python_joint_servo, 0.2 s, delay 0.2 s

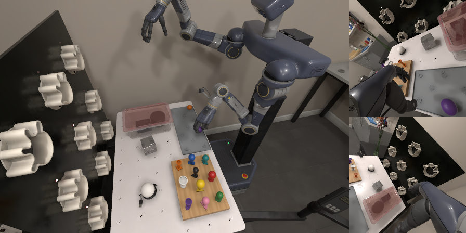R joints 23 110 -35 56 72 -109 3, 552 -151 571, 0 0 -100, 85 52 0, 96, tips 15 -12 123, 21 106 124, 4 106 125, -13 107 122, -28 104 102. L joints -80 10 49 126 -44 -108 42, 367 137 151, 0 0 -100, -82 -57 -1, 55, tips 15 -11 124, 24 -82 125, 7 -82 125, -10 -40 66, -21 -39 60. Torso joints 617. Base. Camera 605 750 881, -10 -70 -70, -98 17 -3
right.servo_j([0.401, 1.925, -0.607, 0.976, 1.264, -1.910, 0.044])
right.gripper.move(0.096)
right.move_thumb(0.015, -0.012, 0.123)
right.move_index(0.021, 0.106, 0.124)
right.move_middle(0.004, 0.106, 0.125)
right.move_ring(-0.013, 0.107, 0.122)
right.move_little(-0.028, 0.104, 0.102)
left.servo_j([-1.395, 0.181, 0.847, 2.206, -0.768, -1.889, 0.731])
left.gripper.move(0.055)
left.move_thumb(0.015, -0.011, 0.124)
left.move_index(0.024, -0.082, 0.125)
left.move_middle(0.007, -0.082, 0.125)
left.move_ring(-0.010, -0.040, 0.066)
left.move_little(-0.021, -0.039, 0.060)
torso.move(0.617)
base.move(0.000, 0.000, 0.000)

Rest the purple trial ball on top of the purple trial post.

left.servo_j([-1.550, 0.162, 0.727, 2.005, -0.797, -1.892, 1.078])
